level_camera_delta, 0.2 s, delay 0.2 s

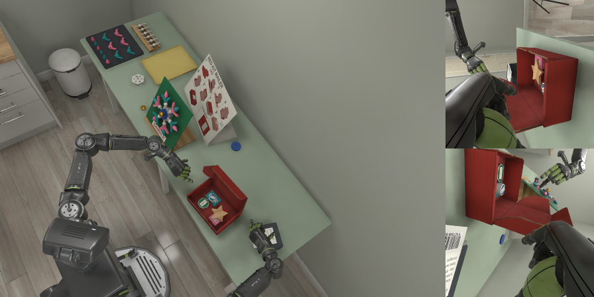R 318 1420 360, 40 53 75, -88 0 47, 70, tips 15 -12 123, 15 103 125, 6 44 75, -10 40 66, -21 39 59. L -27 1444 635, 73 67 17, -26 3 96, 71, tips 15 12 123, 15 -104 124, 6 -43 74, -10 -40 66, -21 -39 60. Base. Camera 2444, 9 88 47, 100 -10 0

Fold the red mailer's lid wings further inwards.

R501501500t500500500i500503499m500500500r500500499l500500500 L533484568504518489500t500500500i500497499m500499500r500500500l500500499 B500500500
